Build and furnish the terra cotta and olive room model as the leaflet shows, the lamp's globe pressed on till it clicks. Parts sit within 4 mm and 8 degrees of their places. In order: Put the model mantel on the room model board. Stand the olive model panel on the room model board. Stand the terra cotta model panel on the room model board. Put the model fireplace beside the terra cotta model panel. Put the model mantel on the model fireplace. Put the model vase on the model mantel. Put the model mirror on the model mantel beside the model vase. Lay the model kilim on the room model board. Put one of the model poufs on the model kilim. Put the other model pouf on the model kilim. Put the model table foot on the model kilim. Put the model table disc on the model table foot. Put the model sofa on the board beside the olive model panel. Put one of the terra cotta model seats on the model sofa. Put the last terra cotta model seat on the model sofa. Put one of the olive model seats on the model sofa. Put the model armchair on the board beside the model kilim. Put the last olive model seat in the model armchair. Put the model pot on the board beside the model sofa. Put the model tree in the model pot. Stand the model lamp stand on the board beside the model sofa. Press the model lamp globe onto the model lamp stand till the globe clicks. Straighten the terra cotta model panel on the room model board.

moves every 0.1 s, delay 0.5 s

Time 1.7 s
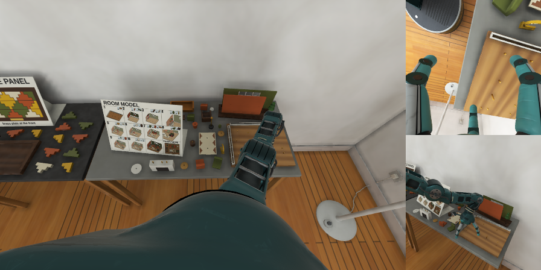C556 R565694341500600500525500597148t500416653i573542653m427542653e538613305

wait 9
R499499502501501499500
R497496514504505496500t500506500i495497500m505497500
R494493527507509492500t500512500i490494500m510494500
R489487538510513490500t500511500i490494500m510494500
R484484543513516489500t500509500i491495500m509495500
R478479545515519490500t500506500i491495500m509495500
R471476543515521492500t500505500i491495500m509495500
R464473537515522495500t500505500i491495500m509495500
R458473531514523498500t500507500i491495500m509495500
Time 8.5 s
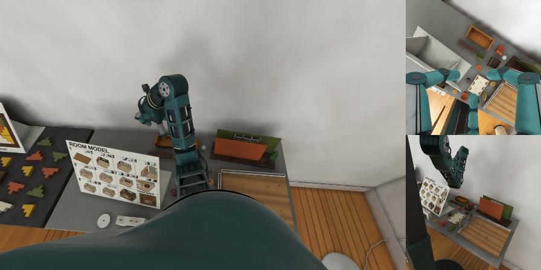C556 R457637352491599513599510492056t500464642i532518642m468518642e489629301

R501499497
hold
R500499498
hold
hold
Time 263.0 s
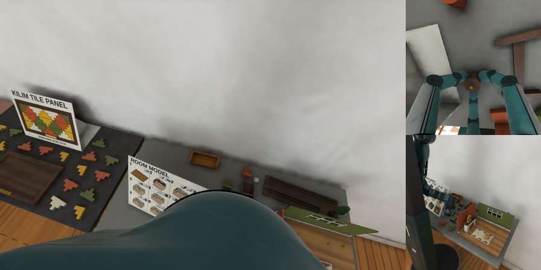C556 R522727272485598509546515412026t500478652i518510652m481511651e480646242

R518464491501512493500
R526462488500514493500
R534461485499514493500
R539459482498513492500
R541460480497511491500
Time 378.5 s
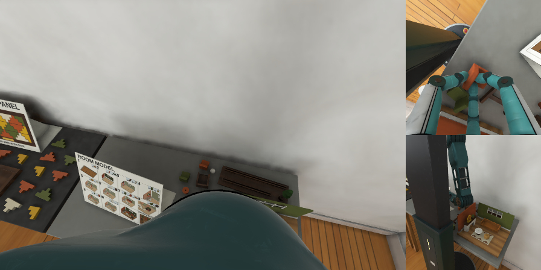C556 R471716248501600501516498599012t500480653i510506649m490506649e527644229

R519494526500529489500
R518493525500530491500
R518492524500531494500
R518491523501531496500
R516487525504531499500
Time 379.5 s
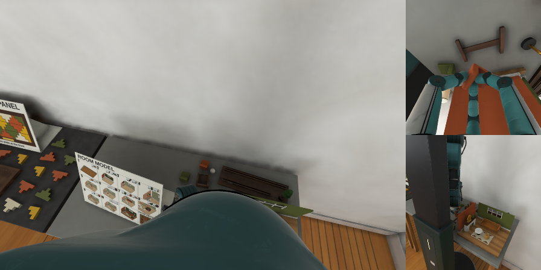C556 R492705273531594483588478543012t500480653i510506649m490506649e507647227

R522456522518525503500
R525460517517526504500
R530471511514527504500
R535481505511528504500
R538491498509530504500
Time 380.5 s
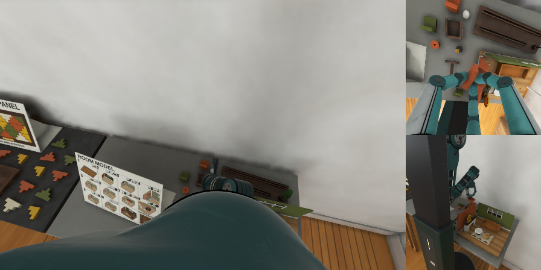C556 R517671296510599511577500436011t500480653i510506649m490506649e492647232

R533521480505529504500
R532529480504527504500
R531534483504524505500
R529535487503520505500
R524535493501515505500
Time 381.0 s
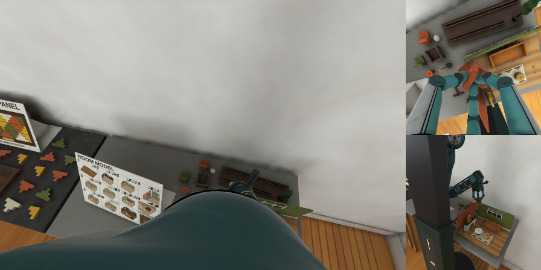C556 R537673289510598518529514405011t500480653i510506649m490506649e481646237

R518534497500509505500
R510531499500504503500
R504527500500502501500
R501516500
hold
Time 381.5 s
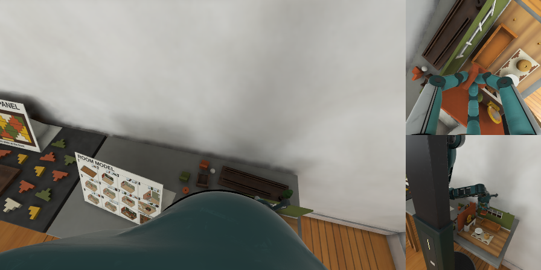C556 R553689280508597522483523404011t500480653i509505649m491505649e482646243

hold
hold
hold
R500502500501499500500
R501505500502499500500
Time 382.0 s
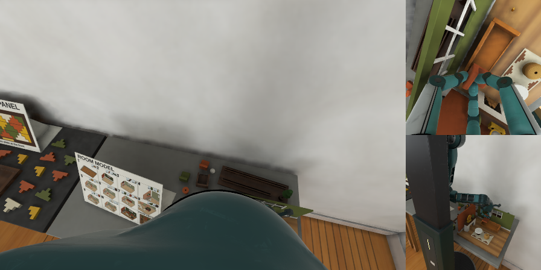C556 R557702279505598521476522405011t500480653i509505649m491505649e484647244

R502505500503499500500
R501505500
R500505500501500500500
R500505500
R499505500
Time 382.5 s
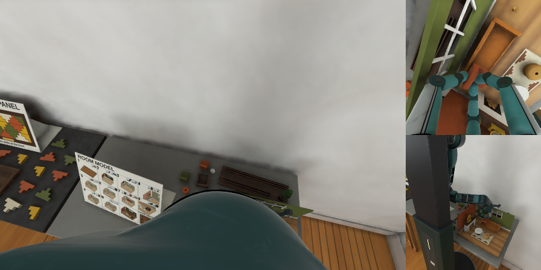C556 R557703279505597523477523406011t500480653i509505649m491505649e485647244

R498504500
R497504500
R497504501
R498504502
R499504502
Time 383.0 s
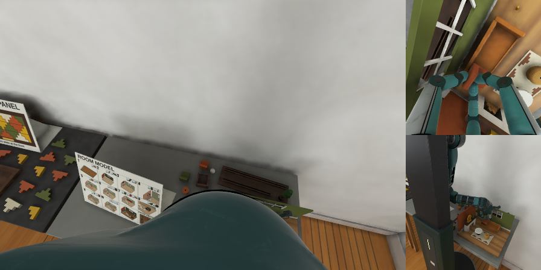C556 R558705280505597525477525406011t500480653i509505649m491505649e485647244

R499505502
R499505503
R499504502
R500504501
R500504500
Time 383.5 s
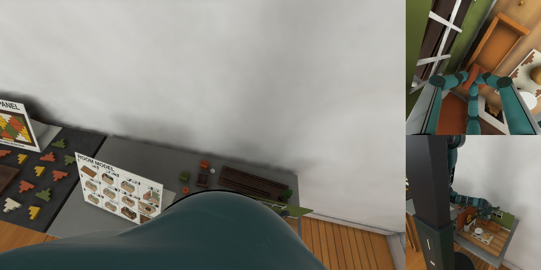C556 R557708280505597525477525406011t500480653i509505649m491505649e484647244

R499504500
R499504500
R500504500
hold
hold
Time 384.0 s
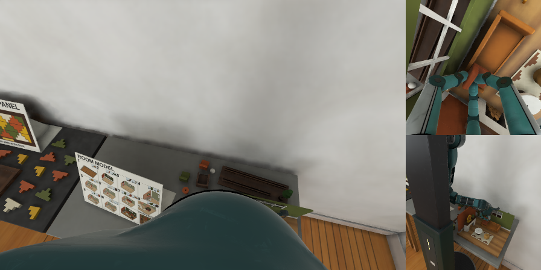C556 R557710281505597525477525406011t500480653i509505649m491505649e485647244

hold
Rt500512495i495497497m505497497
R499500499t500505497i503501500m497502500
R499500498t500498499i510506503m490506503
R500500498t500496500i512507504m488507504
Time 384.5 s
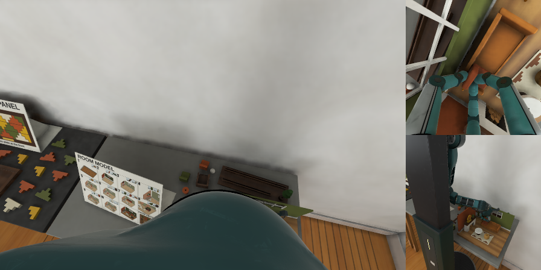C556 R557711281505597525477525406011t500479653i509505649m491505649e485647244

Ri512507504m489507504
Rt500497500i506503502m494503502
Rt500499499i502501500m498501500
hold
Rt500501500
R500500500t500499500i502501500m498501500
R500501500
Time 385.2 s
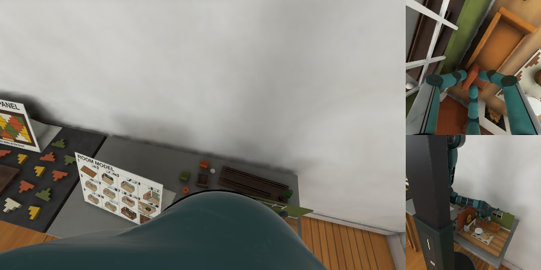C556 R557711280505597525477525406032t500475653i521512653m479512653e485647244

R500500499t500499500
R500489499
R499478499
R496470498500499497500
R491465497501498494500
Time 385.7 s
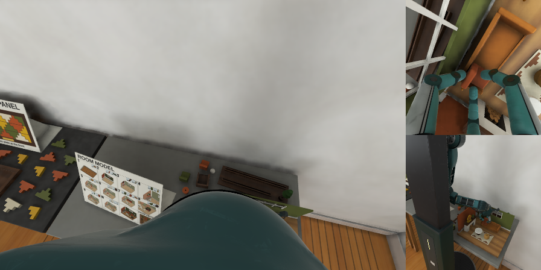C556 R557712280505597525477525406036t500474652i522513653m478513652e485647244

R484460498501495492500
R477457502500490491500
R474462512498481491500
R475470523497474491500
R478478528498470492500
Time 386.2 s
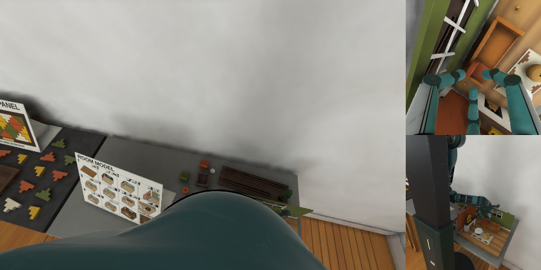C556 R555699279509596525480527406037t500473652i523513653m477513652e480646244

R479484530498469493500
R480489532498470493500
R479493534499470493500
R478495535499470493500
R477497535499470493500
